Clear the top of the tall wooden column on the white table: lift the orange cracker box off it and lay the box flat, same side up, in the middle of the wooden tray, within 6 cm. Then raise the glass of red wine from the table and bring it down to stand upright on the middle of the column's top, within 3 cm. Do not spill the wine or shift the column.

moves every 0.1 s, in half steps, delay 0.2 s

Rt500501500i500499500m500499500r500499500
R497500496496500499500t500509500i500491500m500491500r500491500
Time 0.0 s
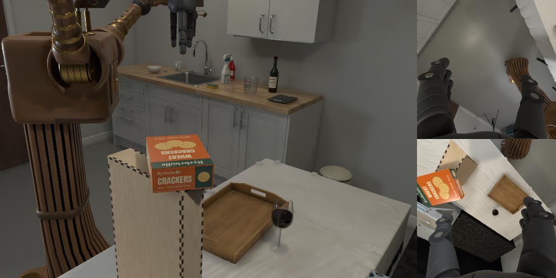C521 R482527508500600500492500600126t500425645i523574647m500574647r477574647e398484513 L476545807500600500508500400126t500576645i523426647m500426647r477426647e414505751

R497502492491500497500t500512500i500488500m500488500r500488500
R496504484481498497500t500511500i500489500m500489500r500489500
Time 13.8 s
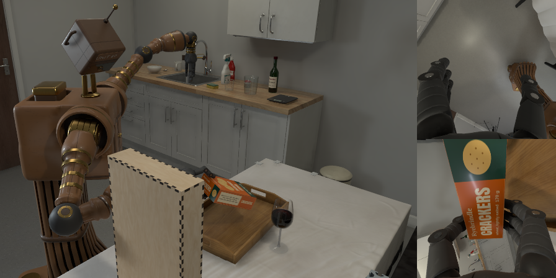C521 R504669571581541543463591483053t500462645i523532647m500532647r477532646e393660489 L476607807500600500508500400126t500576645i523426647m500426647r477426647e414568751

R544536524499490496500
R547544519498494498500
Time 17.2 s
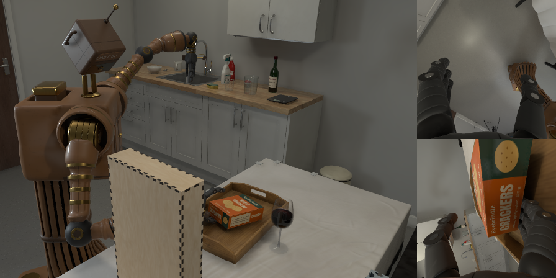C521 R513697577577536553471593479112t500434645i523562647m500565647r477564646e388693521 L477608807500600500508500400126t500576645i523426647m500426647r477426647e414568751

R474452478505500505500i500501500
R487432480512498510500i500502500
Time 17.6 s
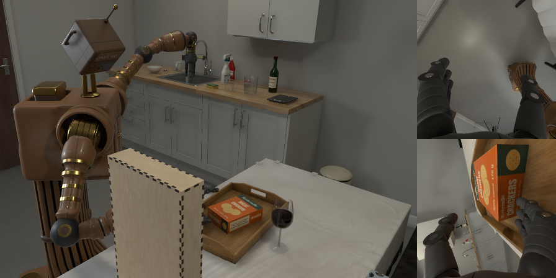C521 R506691571576537554469593481112t500435645i523561647m500564647r477564647e385680504 L476608807500600500508500400126t500576645i523426647m500426647r477426647e414568751

R529428479552506520500i500501500
R536434484557510516500
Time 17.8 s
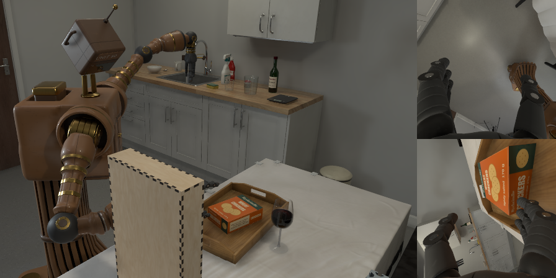C521 R506683569573536558463592490112t500435645i523563647m500564647r477564647e389668494 L476607807500600500508500400126t500576645i523426647m500426647r477426647e414568751

R541444488560512511500
R541450488562512509500
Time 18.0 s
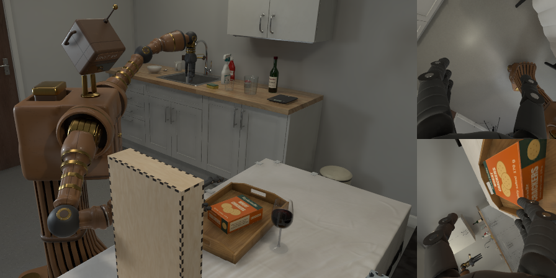C521 R509675567572531563455589508112t500435645i523563647m500564647r477564647e393659489 L476608807500600500508500400126t500576645i523426647m500426647r477426647e414568751

R541456488560510509500
R540456486560508509500
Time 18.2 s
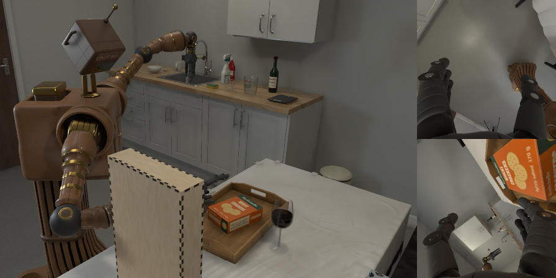C521 R514668566573520565452582530112t500435645i523564647m500564647r477564647e394661490 L476608807500600500508500400126t500576645i523426647m500426647r477426647e414568751

R540456486562506509500
R542458483562504507500
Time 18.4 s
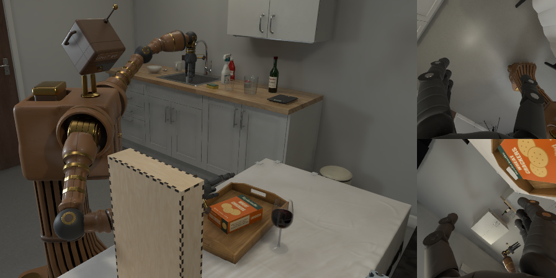C521 R518663564575508565450571549112t500435645i523564647m500564647r477564647e395666493 L476607807500600500508500400126t500576645i523426647m500426647r477426647e414568751

R542460483561502505500
R540460482561502505500
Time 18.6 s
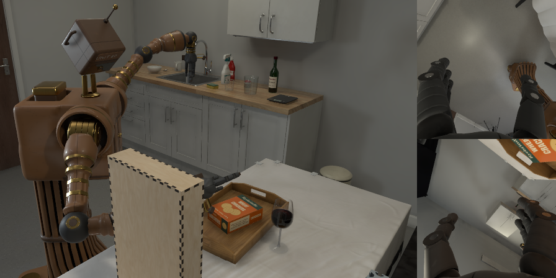C521 R523658563577495564449556566112t500435645i523564647m500564647r477564647e397672498 L476607807500600500508500400126t500576645i523426647m500426647r477426647e414568751

R538462482561500505500
R538462482563500502500
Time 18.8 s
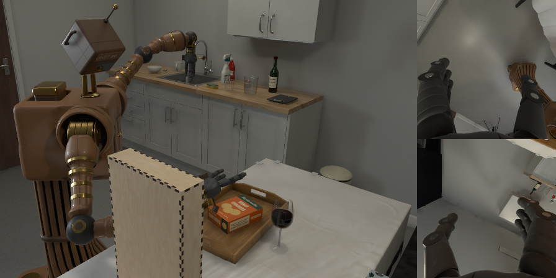C521 R528653561578482561449538577112t500435645i523564647m500564647r477564647e401678503 L476607807500600500508500400126t500576645i523426647m500426647r477426647e414568751

R538462482563500500500
R538464484561498501500
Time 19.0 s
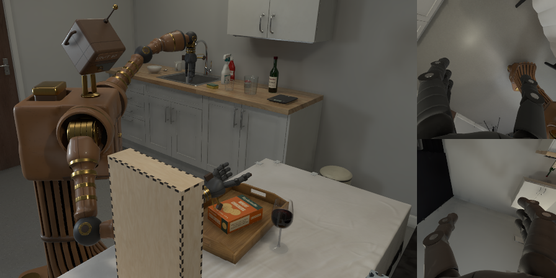C521 R532649558578470555448519583112t500435645i523564647m500564647r477564647e404683509 L476607807500600500508500400126t500576645i523426647m500426647r477426647e414568751

R538464484561496501500
R538466484563496500500
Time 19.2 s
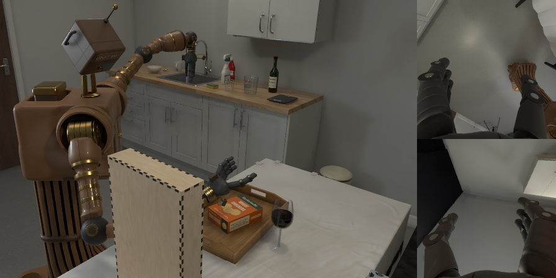C521 R536644556578458547448498585112t500435645i523564647m500564647r477564647e408687516 L476607807500600500508500400126t500576645i523426647m500426647r477426647e414568751

R536468486563496500500
R535470489561494501500
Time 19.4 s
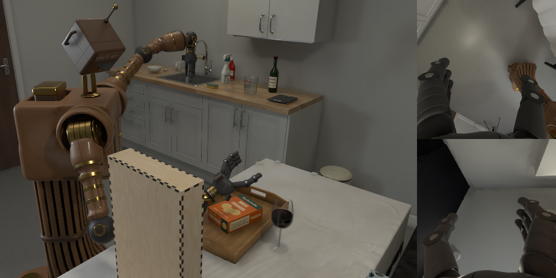C521 R539641555578451540447483583112t500435645i523564647m500564647r477564647e412690522 L476608807500600500508500400126t500576645i523426647m500426647r477426647e414568751

R535472489561494501500 L498498500
R537476492561492501500
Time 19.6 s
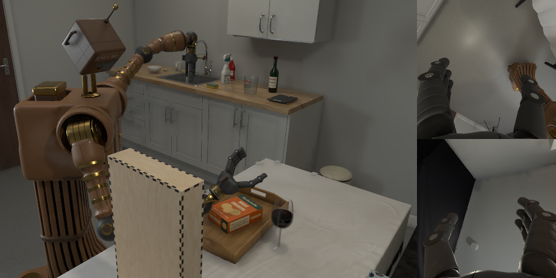C521 R544637552577442526445460573112t500435645i523564647m500564647r477564647e416693530 L477608807500600500508500400126t500576645i523426647m500426647r477426647e414568751

R538482496561490501500 L500500500
R532486497561490501500 L498500500
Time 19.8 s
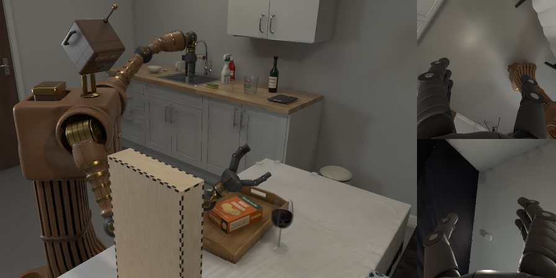C521 R548633550577437514443444561112t500435645i523564647m500564647r477564647e421694536 L476607807500600500508500400126t500576645i523426647m500426647r477426647e414568751

R526494500563492500500
R521502503562494499500
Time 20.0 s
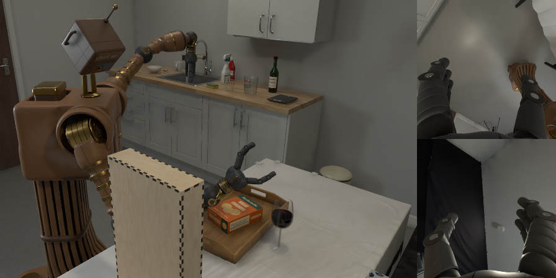C521 R552631550577436502442432544112t500435645i523564647m500564647r477564647e426694543 L476608807500600500508500400126t500576645i523426647m500426647r477426647e414568751

R517514505562498497500
R513526506562500497500
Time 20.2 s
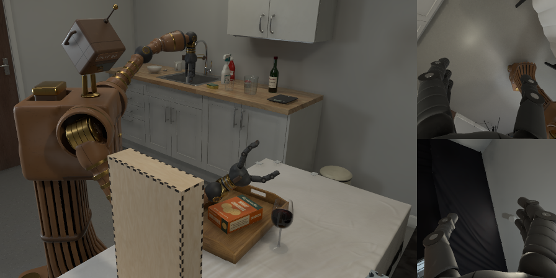C521 R555631549577437490440424525112t500435645i523564647m500564647r477564647e429694550 L476608807500600500508500400126t500576645i523426647m500426647r477426647e413568751

R509534507562502497500
R505540507562502497500
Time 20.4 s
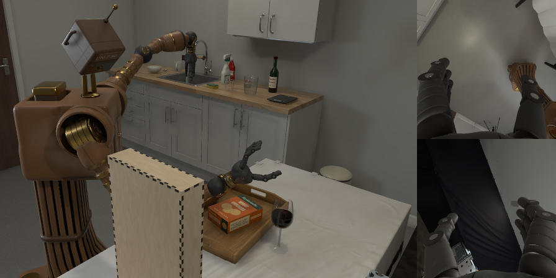C521 R557632550576440476439421506112t500435645i523564647m500564647r477564647e432694558 L476608807500600500508500400126t500576645i523426647m500426647r477426647e413568751

R503548510562502495500
R500554510562504495500
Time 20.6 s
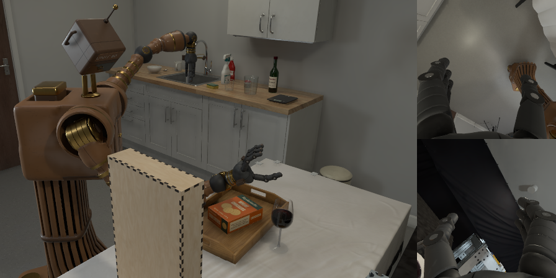C521 R559636550575446462438423487112t500435645i523564647m500564647r477564647e433694566 L476608807500600500508500400126t500576645i523426647m500426647r477426647e413568751

R498560510562504495500
R496562511562504493500
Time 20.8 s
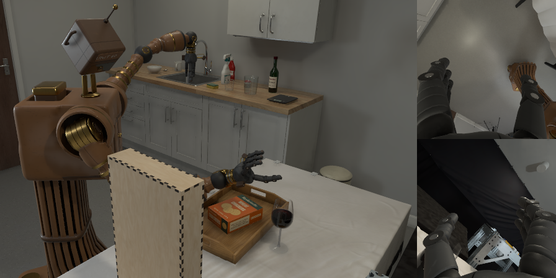C521 R559641551574454450436429470112t500435645i523564647m500564647r477564647e434693573 L476608807500600500508500400126t500576645i523426647m500426647r477426647e413568751

R496566511561506491500
R495568509561508491500
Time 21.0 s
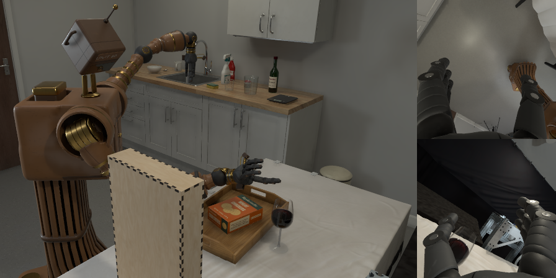C521 R559648552572466440434439455112t500435645i523564647m500564647r477564647e435692579 L476608807500600500508500400126t500576645i523426647m500426647r477426647e413568751

R495570509559508491500
R495572509559508491500
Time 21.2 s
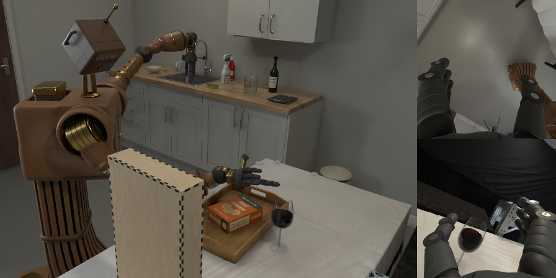C521 R558656553570478432431453444112t500435645i523564647m500564647r477564647e435691583 L476608807500600500508500400126t500576645i523426647m500426647r477426647e413568751

R497568507555508492500
R497556507547508493500 L500498500
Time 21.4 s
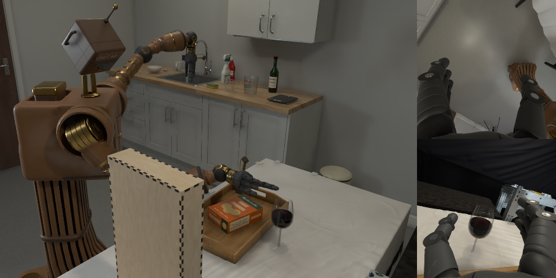C521 R558664554568492427428470437112t500435645i523564647m500564647r477564647e436690586 L476608807500600500508500400126t500576645i523426647m500426647r477426647e414568751

R495538505536508495500
R497524505522504497500 L500498498
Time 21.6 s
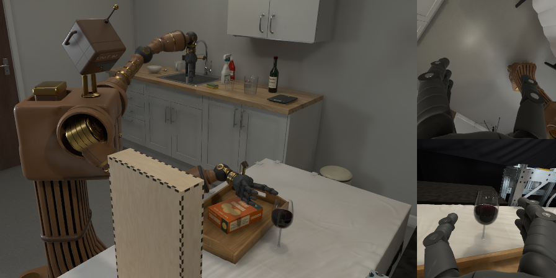C521 R558670554566502425426482435112t500435645i523564647m500564647r477564647e436689587 L477608807500600500508500400126t500576645i523426647m500426647r477426647e413568751

R500512500510502500500 L500500498
L500500500
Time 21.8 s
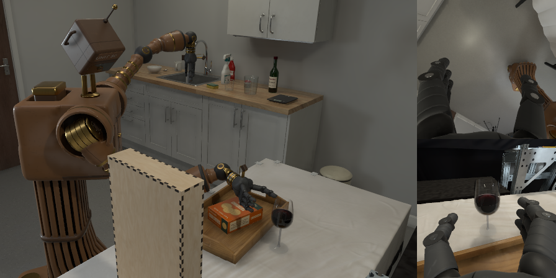C521 R557677555563514424424497436112t500435645i523564647m500564647r477564647e437689588 L476607808500600500509500400126t500576645i523426647m500426647r477426647e414568751

hold
hold
